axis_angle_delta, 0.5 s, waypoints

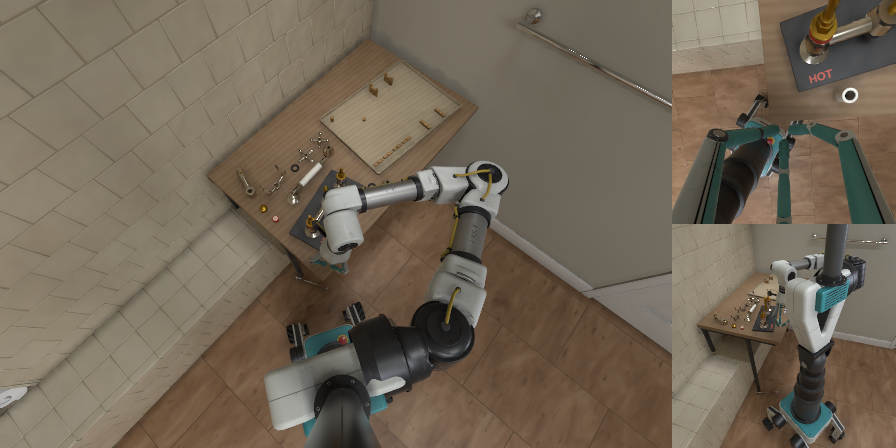R 316 -74 867, 5 13 -99, -7 -99 -13, 14, tips 0 -14 199, 12 7 199, -11 7 199. Base. Camera 84 -26 1814, 34 -10 -93, -30 -95 0

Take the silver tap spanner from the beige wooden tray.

position: 0.0 0.0 0.0; gripper: 1.5; thumb: 0.0 0.0 0.0; index: 0.1 0.0 0.0; middle: -0.1 0.0 0.0
base: 1.3 10.7 -14.5
